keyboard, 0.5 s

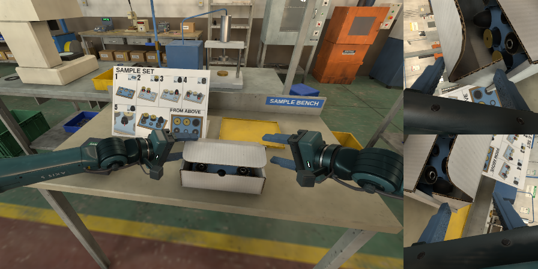R 187 317 376, -54 40 74, -42 -89 18, 64. L -41 352 430, 80 32 52, -42 91 9, 74. Base. Head 7 36. Camera 489, 0 58 81, 100 0 0

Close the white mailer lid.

R> a19 r29 s11 k11 e12 L> x1
